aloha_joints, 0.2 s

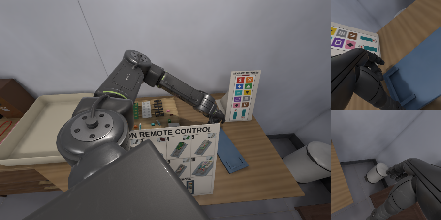R joints 122 49 -98 114 82 -81 66, 505 -161 380, 0 0 -100, 100 0 0, 81, tips 13 -10 103, 18 89 104, 3 89 105, -11 90 102, -24 88 86. L joints 80 56 -110 107 41 -39 59, 525 211 47, 1 1 -100, -95 32 0, 69, tips 13 11 103, 15 -90 103, 4 -52 93, -10 -58 98, -22 -69 91. Torso joints 695. Base. Head 53 49. Camera 101 62 602, 39 52 -76, 80 -61 0
[1.405, 0.980, -1.919, 1.864, 0.712, -0.686, 1.021, 0.86, 0.013, 0.011, 0.103, 0.015, -0.090, 0.103, 0.004, -0.052, 0.093, -0.010, -0.058, 0.098, -0.022, -0.069, 0.091, 2.137, 0.858, -1.711, 1.992, 1.439, -1.411, 1.150, 1.00, 0.013, -0.010, 0.103, 0.018, 0.089, 0.104, 0.003, 0.089, 0.105, -0.011, 0.090, 0.102, -0.024, 0.088, 0.086, 0.695, 0.000, 0.000, 0.000, 0.920, 0.861]

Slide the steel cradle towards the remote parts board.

[1.405, 0.980, -1.919, 1.863, 0.713, -0.686, 1.021, 0.75, 0.013, 0.011, 0.104, 0.013, -0.089, 0.104, 0.005, -0.036, 0.063, -0.008, -0.034, 0.056, -0.017, -0.033, 0.051, 2.137, 0.857, -1.711, 1.992, 1.439, -1.411, 1.150, 1.00, 0.013, -0.010, 0.103, 0.018, 0.089, 0.104, 0.003, 0.089, 0.105, -0.011, 0.090, 0.102, -0.024, 0.088, 0.086, 0.695, 0.000, 0.000, 0.000, 0.920, 0.861]
